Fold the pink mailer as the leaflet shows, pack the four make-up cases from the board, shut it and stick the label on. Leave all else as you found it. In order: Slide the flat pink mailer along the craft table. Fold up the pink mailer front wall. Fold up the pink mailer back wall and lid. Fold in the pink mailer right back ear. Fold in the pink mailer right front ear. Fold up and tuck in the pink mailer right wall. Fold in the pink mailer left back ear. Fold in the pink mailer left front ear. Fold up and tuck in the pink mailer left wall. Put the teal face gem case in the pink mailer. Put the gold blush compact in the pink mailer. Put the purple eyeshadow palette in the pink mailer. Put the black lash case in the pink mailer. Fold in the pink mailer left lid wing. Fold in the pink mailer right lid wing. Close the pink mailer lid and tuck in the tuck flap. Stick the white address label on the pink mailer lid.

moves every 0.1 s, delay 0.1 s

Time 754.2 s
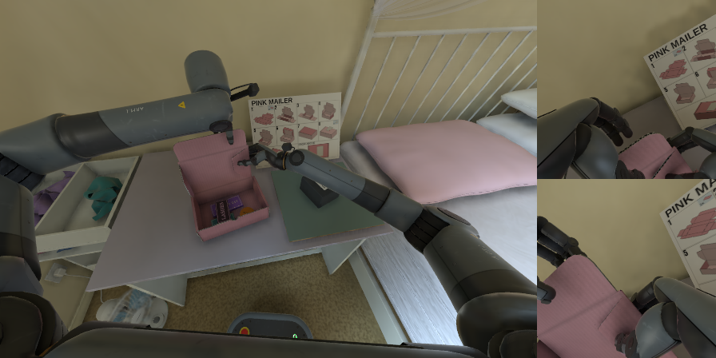C548 R477607368407526472471499596006t517537622i525559624m506560624r486559621e588587291 L471576369506600501538499407045t517485623i526422624m506423624r485424621e399545298 E503548

Rt501505498i500497499r500498499 L499478518r500499500
Rt501502500i500498500m500499500r500499500 L496489525m500499500
Rt500501500i500499500 L493499528e508498506
Rt500500501i500501500m500501500 L494510523e505501504
L496517514
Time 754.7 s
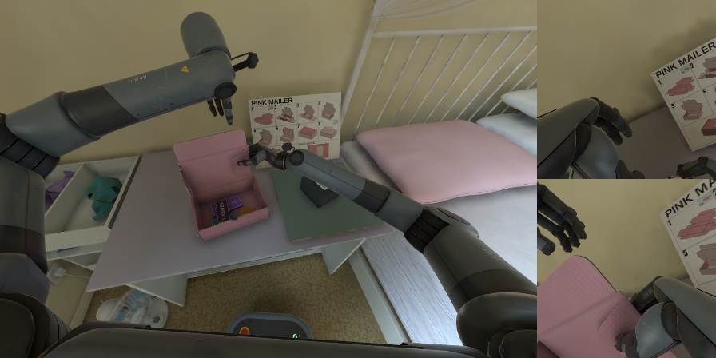C548 R477607368407526472471499596006t517536623i525558624m506559624r486559621e588587291 L470568379506600501538499407046t517485623i526422624m506422624r485422621e404542302 E503548

Rt500499500i500501500 L498521505
L500521500
L501514497
L501507496
L501503497
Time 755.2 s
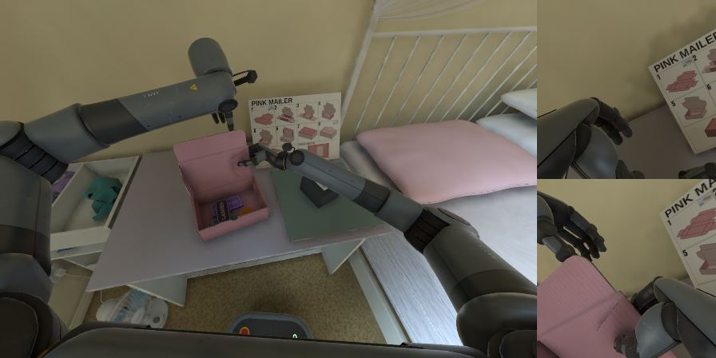C548 R477607368407526472471500596009t517534623i525559624m506560624r486559621e588587290 L470577382506600501538499407047t517485623i526422624m506421624r485422621e404545302 E503548

hold
Rt500499500
hold
Ri500501500
Rt500501500
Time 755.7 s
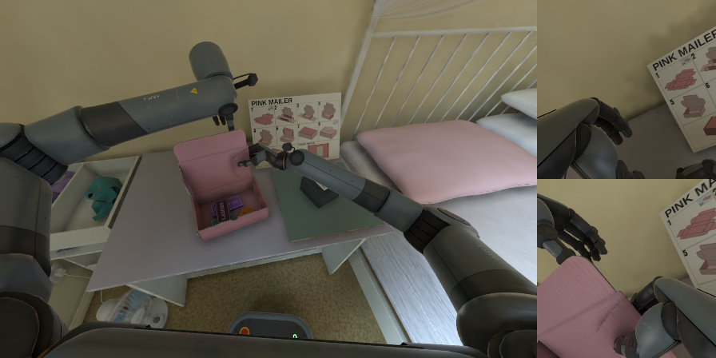C548 R477607368407526472471500596011t517532623i525559624m506560624r486559621e588587291 L470578382506600501537499407047t517485623i526422624m506421624r485422621e404546302 E503548

hold
hold
L501499496
L503498491
L505498487
L505498485
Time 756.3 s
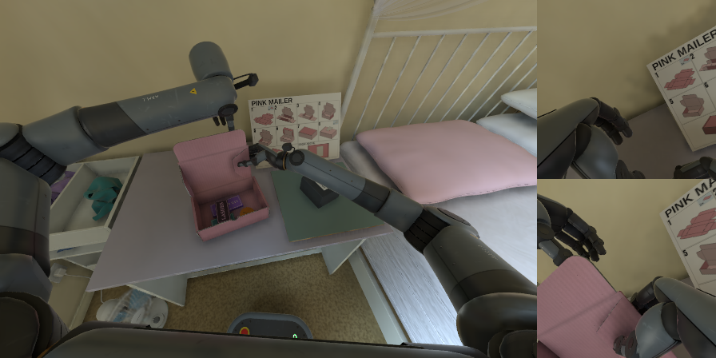C548 R477607368407526472471500596011t517532624i525560624m506560624r486559621e588587290 L470577380506600501538499407047t517485623i526422624m506421624r485422621e403546302 E503548

L506499485
L506500485
Rt500501500i500501501m500502501r500502500 L506502485
Rm500502500r500503500 L506504486t499502501
R500500500t501503499m500501500 L499499502500500500500
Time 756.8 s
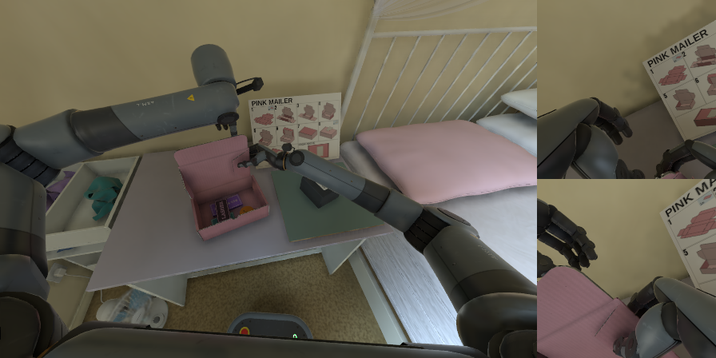C548 R477608368407526472471500596014t516530624i525561624m506560624r486559621e588587291 L473577372506600502538499407045t517483623i526422624m506421624r485422621e402546300 E503548

L497498507t499503501
Rt502504499
hold
hold
Rt501504499 L503502492501498501500
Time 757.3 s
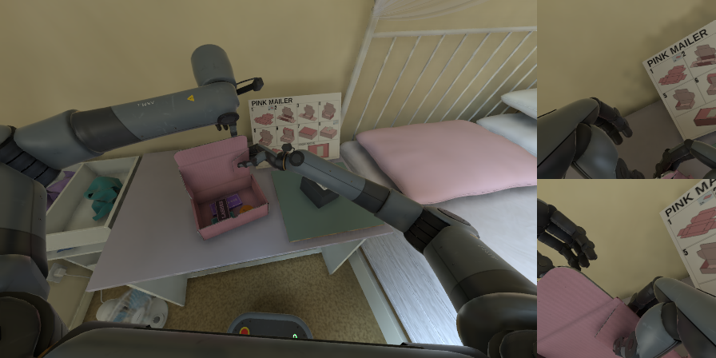C548 R477608368407526472471500596014t517531624i525561625m506561624r486562621e588587290 L473577373506600502538499407046t516485624i526422624m506421624r485422621e402546300 E503548

L505504486502496501500t500502499
L506505486
Rt502506499 L505506489
L504506491t500504500
Rt503507499 L503506492t500506500
